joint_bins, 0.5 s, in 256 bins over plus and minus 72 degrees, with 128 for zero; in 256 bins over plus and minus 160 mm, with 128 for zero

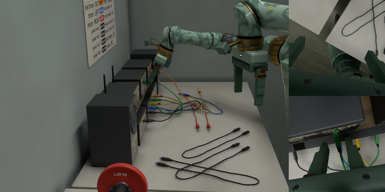R joints 92 75 -66 95 101 -98 68, 573 -503 174, 43 -16 -89, -34 -94 0, 30. L joints 147 43 -111 102 162 -116 93, 471 213 302, 0 0 -100, 0 -100 0, 110. Torso joints 229. Base. Camera 934 1148 622, -19 -94 -30, -98 21 -4

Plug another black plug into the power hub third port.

133 117 124 151 130 107 175 71 128 128 128 128 128 128 128 255 128 128 128 128
